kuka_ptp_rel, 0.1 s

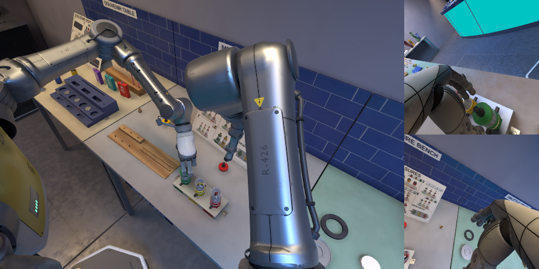R joints 76 63 -35 105 -110 100 -130, 601 -207 500, 0 0 -100, 100 0 0, 104, tips 9 -10 133, 25 112 135, 7 113 135, -11 113 131. L joints 84 47 -101 104 121 -33 -56, 556 61 130, 0 -1 -100, 26 97 0, 60, tips 12 -13 134, 26 -89 135, 7 -89 135, -11 -43 71. Torso joints 866. Base. Camera 331 -461 892, 35 60 -72, 87 -50 1

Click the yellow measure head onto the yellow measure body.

R: PTP_REL {A1 -0.14, A2 -0.06, A3 -0.08, A4 0.10, A5 -0.13, A6 -0.10, A7 0.09}
L: PTP_REL {A1 0.20, A2 2.42, A3 -0.62, A4 1.06, A5 -0.20, A6 1.04, A7 1.23}
L: GRIP(59.4)
SET_torso({t1 1.7})
